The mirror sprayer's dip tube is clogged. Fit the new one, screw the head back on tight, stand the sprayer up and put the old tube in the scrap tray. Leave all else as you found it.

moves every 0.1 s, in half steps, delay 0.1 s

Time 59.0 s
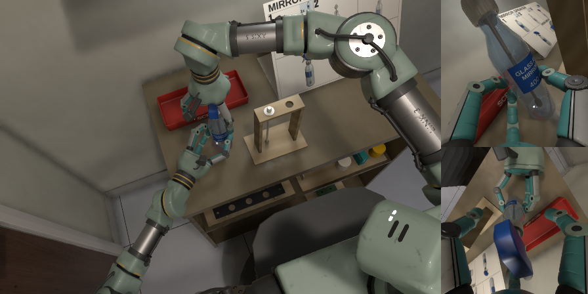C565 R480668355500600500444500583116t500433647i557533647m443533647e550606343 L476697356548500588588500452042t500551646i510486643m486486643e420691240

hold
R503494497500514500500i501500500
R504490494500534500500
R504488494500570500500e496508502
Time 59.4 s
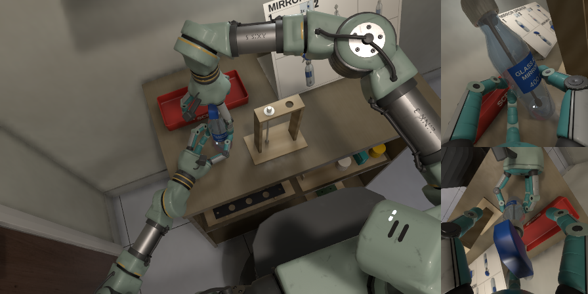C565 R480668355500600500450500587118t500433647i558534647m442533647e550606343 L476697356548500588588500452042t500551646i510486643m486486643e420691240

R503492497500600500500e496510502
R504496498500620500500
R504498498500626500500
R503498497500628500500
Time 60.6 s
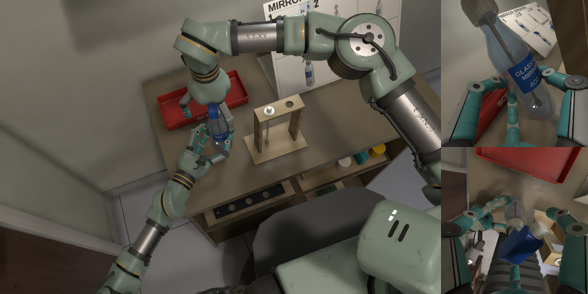C565 R480667354500600499600500500118t500433647i558533647m442533647e551608344 L476697356548500588588500452042t500551646i510486643m486486643e420690240

R504498498502628499500
R504498498500628500500
R504498498500628500500
R504498498500630500500
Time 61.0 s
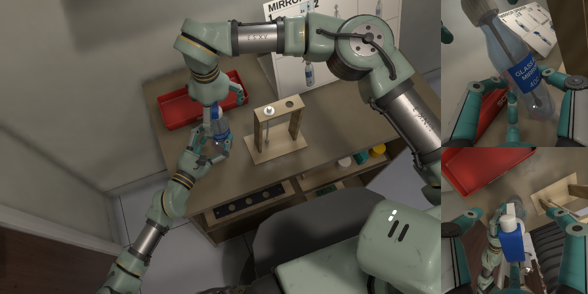C565 R480667354500600500564500423118t500433647i558533647m442533647e551610345 L476697356548500588588500452042t500551646i510486643m486486643e420690240

R504496498500630500500
R503498497500628500500
R504498498500628500500
R504498498500628500500e495520504
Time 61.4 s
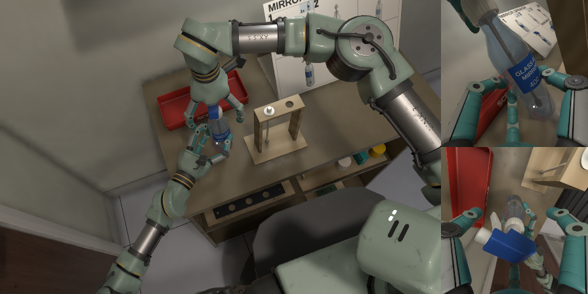C565 R480667354500600500502500400118t500433647i558533647m442533647e551611346 L476697356548500588588500452042t500551646i510486643m486486643e420690240

R504498498500628500500
R504498498500628500500
R504496498500628500500
R504496498500630500500
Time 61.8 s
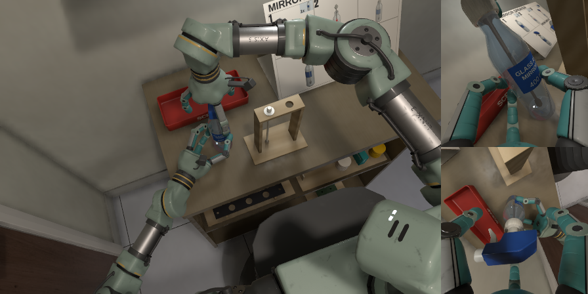C565 R481667355500600500432500427118t500433647i558533647m442533647e551613347 L476697356548500588588500452042t500551646i510486643m486486643e420691240

R503498497500624500500
R502504499500602500500
R502508499500572500500
R502508499500540500500
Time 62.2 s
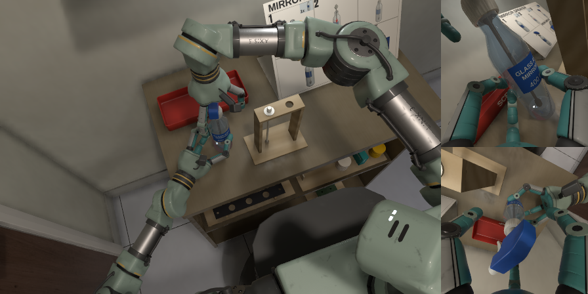C565 R480667355500600500400500492118t500433647i558533647m442533647e551616347 L476697356548500588588500452042t500551646i510486643m486486643e420691240

hold
hold
hold
Rt500505500i497498500m503498500
Ri496498500
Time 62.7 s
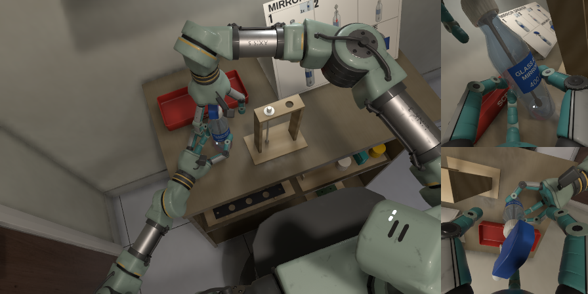C565 R480668355500600500400500499118t500433647i558533647m442533647e550616347 L476697356548500588588500452042t500551646i510486643m486486643e420691240

Rt500505500m504498500
Ri496498500m504498500
Ri496498500m504498500
Rt500502500i496498500m504498500
Rt500503500i496498500m504498500
Rt500503500i496498500m504498500
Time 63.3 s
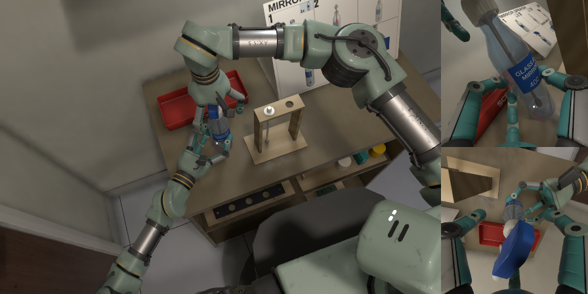C565 R480668355500600500400500499105t500439647i552530647m449530647e550616347 L476697356548500588588500452042t500551646i510486643m486486643e420691240

Rt500503500i496498500m504497500
Rt500503500i496497500m504497500
Rt500503500i496497500m504497500
Rt500504500i496497500m504498500
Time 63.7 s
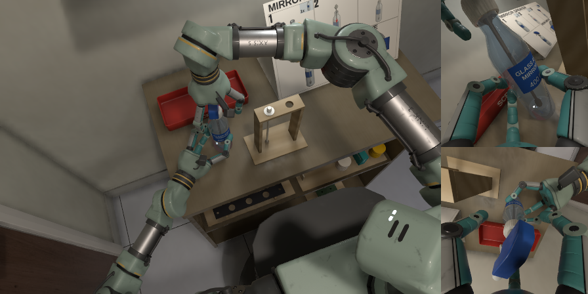C565 R480668355500600500400500499094t500443647i547527647m454527647e550616347 L476697356548500588588500452042t500551646i510486643m486486643e420691240

Ri496498500m504498500
Rt500504500i496498500m504498500
Rt500504500i496498500m504498500
Rt500504500i496498500m504497500
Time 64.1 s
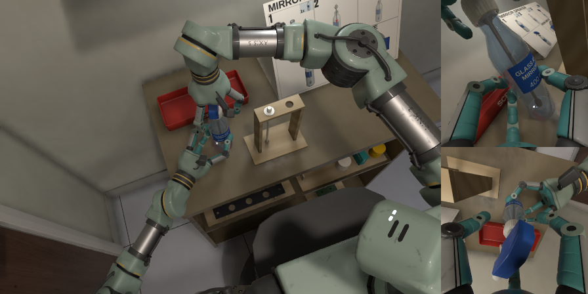C565 R480668355500600500400500499086t500446647i543525647m457525647e550616347 L476697356548500588588500452042t500551646i510486643m486486643e420691240

Rt500505500i496498500m504497500
Rt500505500i496498500m504497500
Rt500505500i496497500m505498500
Rt500505500i496497500m505498500
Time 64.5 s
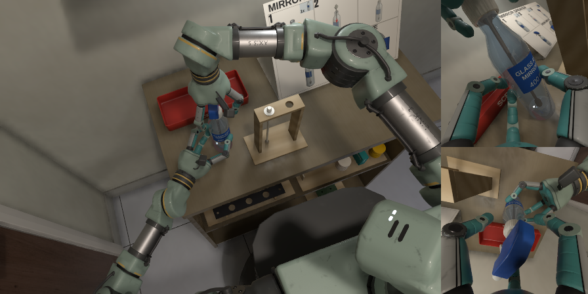C565 R480668355500600500400500499074t500453647i538522647m462521647e550616347 L476697356548500588588500452042t500551646i510486643m486486643e420691240

Rt500505500i496497500m505498500
Rt500505500i495498500m505497500
Rt500505500i495498500m505497500
Rt500505500i495498500m505497500
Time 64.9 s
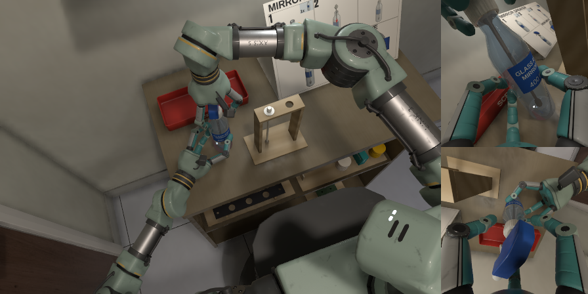C565 R480668355500600500400500499064t500458647i534519647m467519647e550616347 L476697356548500588588500452042t500551646i510486643m486486643e420691240

Rt500505500i495497500m505497500
Rt500505500i495497500m505497500
Rt500505500i495497500m505497500
Rt500505500i495497500m505497500
